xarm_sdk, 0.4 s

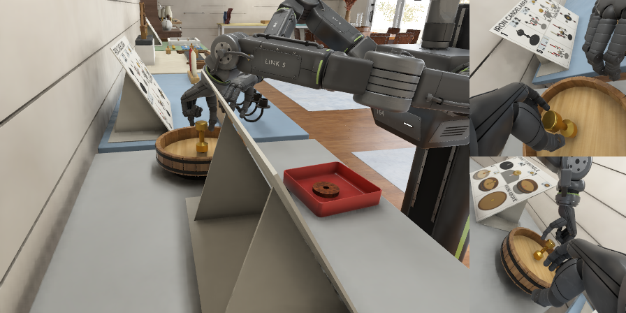R 550 -90 108, 27 21 -94, 74 58 34, 40, tips 13 13 105, 18 65 105, 4 65 105, -10 65 102, -23 68 92. L 657 -6 111, 1 0 -100, -67 74 0, 29, tips 13 -11 105, 13 -67 105, 5 -37 62, -8 -34 56, -17 -33 49. Base. Camera 758 753 366, -22 -89 -41, -97 23 1
right.set_servo_cartesian([549.8, -90.0, 108.0, 159.9, 0.1, 128.1])
right.set_gripper_position(421)
right.move_thumb(12.7, 12.9, 104.6)
right.move_index(17.6, 65.4, 105.2)
right.move_middle(3.8, 65.4, 105.3)
right.move_ring(-10.1, 65.4, 101.9)
right.move_little(-22.6, 67.5, 91.9)
left.set_servo_cartesian([656.7, -5.6, 111.4, -179.8, 0.3, -137.6])
left.set_gripper_position(305)
left.move_thumb(12.7, -10.5, 104.8)
left.move_index(12.8, -67.3, 105.4)
left.move_middle(5.0, -36.8, 62.1)
left.move_ring(-8.2, -33.7, 55.7)
left.move_little(-17.4, -33.3, 49.4)
base.move(0.0, 0.0, 0.0)

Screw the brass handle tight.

right.set_servo_cartesian([549.8, -90.0, 108.1, 159.9, 0.1, 128.1])
right.set_gripper_position(422)
right.move_thumb(12.8, 12.9, 104.6)
right.move_index(17.3, 65.5, 104.7)
right.move_middle(3.8, 65.8, 105.7)
right.move_ring(-10.1, 65.1, 101.9)
right.move_little(-22.7, 67.5, 91.9)
left.set_servo_cartesian([656.4, -5.6, 111.6, -180.0, -0.2, -104.3])
left.set_gripper_position(308)
left.move_thumb(13.1, -9.9, 104.8)
left.move_index(12.8, -67.6, 105.4)
left.move_middle(5.0, -36.8, 62.2)
left.move_ring(-8.2, -33.8, 55.1)
left.move_little(-17.3, -33.3, 49.5)
base.move(-0.1, -0.1, 0.0)
